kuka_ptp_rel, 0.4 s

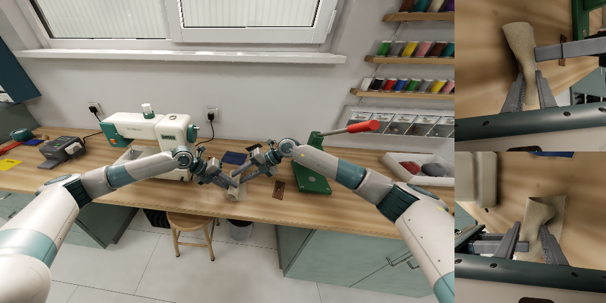R joints 68 30 -74 90 -81 57 -131, 648 18 56, 0 71 -71, 1 -71 -71, 42. L joints 62 42 -72 108 85 -51 60, 602 43 43, 15 -70 -70, 0 -71 71, 23. Torso joints 629. Base. Camera 143 11 588, 79 9 -61, 11 -99 0

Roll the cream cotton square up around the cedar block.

R: PTP_REL {A1 -1.12, A2 9.56, A3 1.05, A4 10.11, A5 -5.40, A6 -4.29, A7 4.68}
R: GRIP(48.2)
L: PTP_REL {A1 13.65, A2 -12.46, A3 -9.40, A4 -1.25, A5 -9.62, A6 -24.53, A7 16.43}
L: GRIP(19.1)
